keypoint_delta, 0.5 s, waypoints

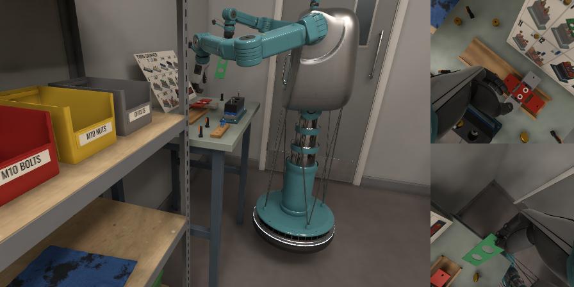R 59 114 1667, -17 84 -52, 26 54 80, 0, tips 15 43 123, 24 47 125, 6 49 124. L -56 228 1306, 24 62 75, 38 -77 51, 29, tips 15 -25 124, 24 -69 125, 7 -69 125. Base. Camera 1210, 1 37 93, 100 -3 0

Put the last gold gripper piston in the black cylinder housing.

R500500500t504521490i494484491m497480484 L576451613519578414487542425t500500500i500500500m500500500 B500500500
